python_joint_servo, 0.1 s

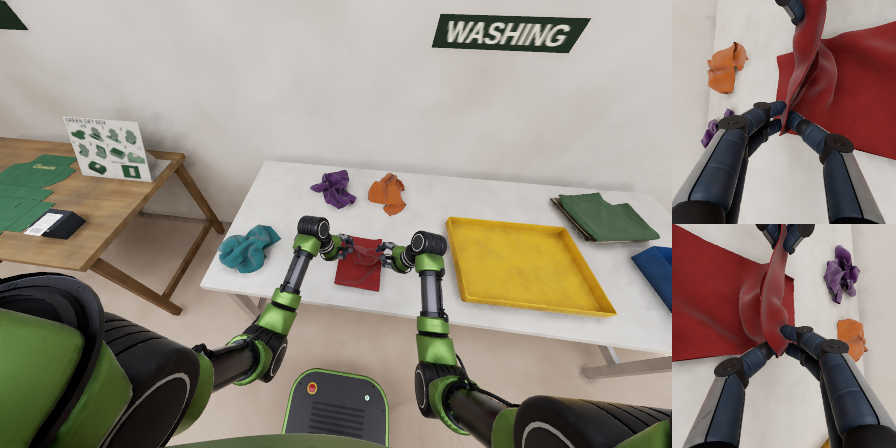R joints -3 7 101 22 -107 -9, 579 -96 108, 59 47 -66, 74 0 67, 0, tips 0 -8 146, 12 4 147, -12 7 148. L joints -11 9 98 21 -104 -1, 590 30 111, 59 -47 -66, -74 0 -67, 0, tips 0 9 146, 12 -6 148, -12 -7 148. Torso joints 642. Base. Head 8 52. Camera 108 10 861, 61 9 -79, 14 -99 0
right.servo_j([-0.047, 0.116, 1.762, 0.387, -1.864, -0.164])
right.gripper.move(0.000)
right.move_thumb(0.000, -0.008, 0.146)
right.move_index(0.012, 0.004, 0.147)
right.move_middle(-0.012, 0.007, 0.148)
left.servo_j([-0.198, 0.166, 1.709, 0.374, -1.809, -0.026])
left.gripper.move(0.000)
left.move_thumb(0.000, 0.009, 0.146)
left.move_index(0.012, -0.006, 0.148)
left.move_middle(-0.012, -0.007, 0.148)
torso.move(0.642)
base.move(0.000, 0.000, 0.000)
head.move(0.140, 0.907)

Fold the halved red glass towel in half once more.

right.servo_j([-0.043, 0.199, 1.611, 0.390, -1.869, -0.165])
right.move_thumb(0.000, 0.008, 0.139)
right.move_index(0.012, -0.007, 0.142)
right.move_middle(-0.012, -0.006, 0.142)
left.servo_j([-0.184, 0.247, 1.551, 0.389, -1.804, -0.029])
left.move_thumb(0.000, -0.008, 0.138)
left.move_index(0.012, 0.008, 0.141)
left.move_middle(-0.012, 0.006, 0.142)
